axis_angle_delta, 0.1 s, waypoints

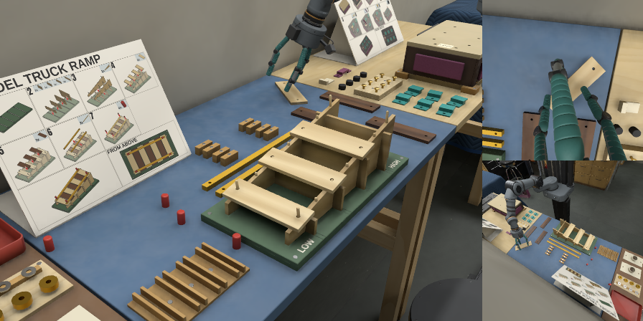R 742 47 34, 34 16 -93, 74 -66 15, 87. Base. Camera -75 1241 572, 55 -67 -50, -77 -64 0

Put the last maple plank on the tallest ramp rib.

position: -0.2 0.0 -0.1; rotation: -0.02 0.21 -0.98 8.7; gripper: 8.8
base: 0.0 0.0 0.0
